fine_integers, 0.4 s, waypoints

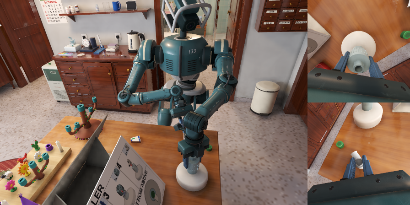R 412 70 64, 59 34 -74, 49 -87 0, 20. L 637 115 100, 0 0 -100, -63 77 0, 51. Base. Camera 1144 131 723, -80 -25 -55, -25 97 -7
41238,7014,6443,-26730,-7019,-10435,1995,63739,11528,9977,10558,-29573,-15,5129,0,0,0

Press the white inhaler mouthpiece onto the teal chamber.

41275,6996,6406,-26730,-7015,-10427,0,63819,11437,9559,1404,-31371,-17,4165,-2,-5,-1
